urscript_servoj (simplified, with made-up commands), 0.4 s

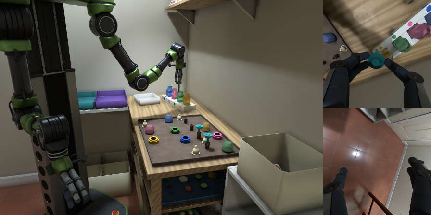R joints 14 -12 117 0 -103 0, 471 -319 856, 66 -17 -73, 71 -18 68, 126, tips 0 -75 146, 12 74 147, -12 74 147. L joints 65 25 103 -24 -95 -150, 268 730 1022, 0 -1 -100, -25 97 -1, 30, tips 0 23 145, 12 -24 146, -12 -24 146. Torso joints 644. Base. Camera 994 -642 1350, -51 80 -32, 84 54 0
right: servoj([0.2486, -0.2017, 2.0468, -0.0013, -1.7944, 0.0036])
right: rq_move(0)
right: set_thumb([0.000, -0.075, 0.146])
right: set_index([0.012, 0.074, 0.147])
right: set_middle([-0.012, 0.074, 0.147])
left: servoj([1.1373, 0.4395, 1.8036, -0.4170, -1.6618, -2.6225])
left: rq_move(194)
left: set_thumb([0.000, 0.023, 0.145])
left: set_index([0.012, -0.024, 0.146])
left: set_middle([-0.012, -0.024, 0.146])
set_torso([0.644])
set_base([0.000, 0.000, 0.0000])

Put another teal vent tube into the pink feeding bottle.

left: servoj([1.3055, 0.5756, 1.5713, -0.3690, -1.5410, -2.6440])
left: rq_move(223)
left: set_thumb([0.000, 0.015, 0.143])
left: set_index([0.012, -0.016, 0.144])
left: set_middle([-0.012, -0.017, 0.145])
set_base([0.000, 0.000, -0.0004])
